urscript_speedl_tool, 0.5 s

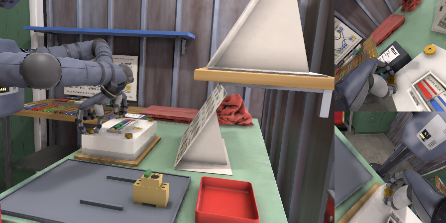R -254 271 980, 0 100 2, -100 0 -4, 25, tips 15 27 124, 24 66 125, 6 68 125, -10 40 66, -21 39 60. L -195 272 1246, 0 100 -1, -30 -1 -95, 28, tips 15 -25 124, 24 -68 125, 6 -68 125, -10 -41 66, -21 -39 60. Base. Camera 1192, 1 19 98, 100 -5 0

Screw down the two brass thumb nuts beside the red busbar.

speedl(in_tool([0.001, 0.001, -0.001, -0.01, 0.01, -0.30]), a=5) # right
rq_move(241) # right
set_thumb([0.004, 0.017, -0.007]) # right
set_index([-0.002, -0.007, -0.003]) # right
set_middle([0.000, -0.011, -0.006]) # right
set_ring([0.000, 0.000, -0.005]) # right
set_little([0.000, 0.000, -0.006]) # right
speedl(in_tool([-0.001, -0.002, 0.000, 0.01, 0.00, -0.30]), a=5) # left
rq_move(202) # left
set_thumb([0.000, -0.004, 0.000]) # left
set_index([0.000, 0.014, -0.001]) # left
set_middle([0.000, 0.015, -0.001]) # left
set_ring([0.000, 0.000, 0.002]) # left
set_little([0.003, 0.000, 0.001]) # left
set_base([0.000, 0.000, 0.000])
